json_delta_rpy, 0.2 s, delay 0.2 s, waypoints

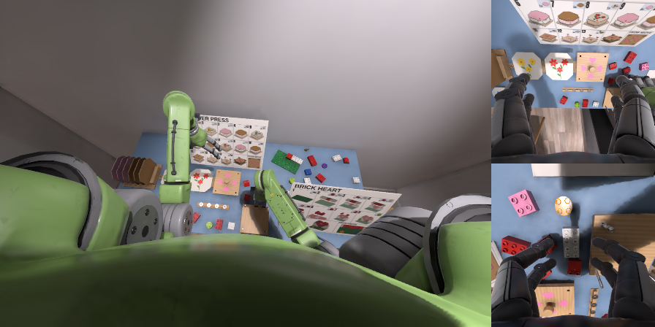R 295 -46 838, 0 0 -100, -100 -1 0, 58, tips 19 -37 146, 18 37 146, -18 37 146, -18 -37 146. L 401 225 1073, 0 0 -100, 0 -100 0, 126, tips 18 74 147, 18 -74 147, -18 -74 147, -18 74 147. Base. Camera 92 7 1672, 41 4 -91, 11 -99 0

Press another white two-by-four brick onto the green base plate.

{"right": {"position": {"x": 0.6, "y": 3.5, "z": -14.6}, "rotation": {"roll": 0.1, "pitch": 0.1, "yaw": 0.0}, "grip": 0.38, "thumb": {"thumb_x": 0.0, "thumb_y": 5.0, "thumb_z": 0.0}, "index": {"index_x": 0.0, "index_y": -5.0, "index_z": 0.0}, "middle": {"middle_x": 0.0, "middle_y": -5.0, "middle_z": 0.0}, "ring": {"ring_x": 0.0, "ring_y": 4.0, "ring_z": 0.0}}, "left": {"position": {"x": 0.6, "y": -0.2, "z": -0.2}}, "base": {"forward": 0.0, "left": 0.5, "turn_left": 0.0}}
